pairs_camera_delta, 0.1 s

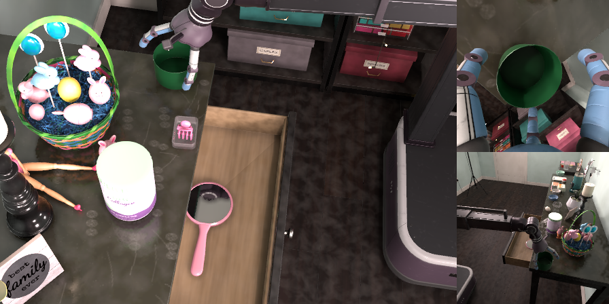R -119 -222 1414, -40 43 81, -32 -89 32, 141, tips 0 -79 147, 68 39 146, -68 39 146. Camera 1286, 4 -53 -85

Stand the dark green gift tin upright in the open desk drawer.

position x=-3 y=+8 z=+11 rotation rx=-2.2 ry=+11.1 rz=-7.0 grip=-1 thumb thumb_x=+0 thumb_y=+0 thumb_z=+0 index index_x=+0 index_y=+0 index_z=+0 middle middle_x=-1 middle_y=+0 middle_z=+1
